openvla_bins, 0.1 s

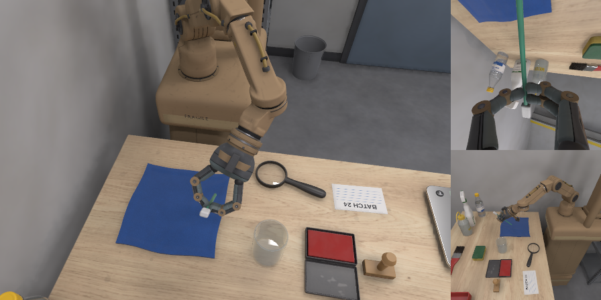R -32 107 572, -47 88 10, 88 48 -4, 1, tips 0 -9 109, 10 6 109, -10 6 109. Camera 695, 0 -64 -76

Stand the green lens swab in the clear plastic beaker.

147 130 119 108 125 124 0 128 129 127 128 128 128 128 128 128
